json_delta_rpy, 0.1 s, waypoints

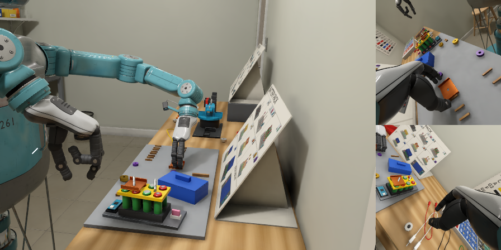R 440 -265 197, 0 0 -100, 97 24 0, 12, tips 15 28 125, 15 66 125, 6 44 74. L 532 217 35, -1 2 -100, -2 100 2, 56, tips 15 -11 124, 24 -82 126, 6 -82 125. Camera 700 -760 442, -14 95 -28, 99 15 2

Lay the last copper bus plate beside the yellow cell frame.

{"right": {"position": {"x": -0.5, "y": 0.8, "z": 0.1}, "thumb": {"thumb_x": 0.3, "thumb_y": 0.7, "thumb_z": -0.9}, "index": {"index_x": 0.8, "index_y": 0.1, "index_z": 0.0}, "middle": {"middle_x": -0.1, "middle_y": 0.1, "middle_z": 0.2}}, "left": {"position": {"x": -0.2, "y": 0.4, "z": -8.9}, "grip": 0.57, "thumb": {"thumb_x": 0.1, "thumb_y": -0.1, "thumb_z": 0.0}, "index": {"index_x": 0.0, "index_y": -0.1, "index_z": 0.0}, "middle": {"middle_x": -0.5, "middle_y": 0.2, "middle_z": 0.0}}}
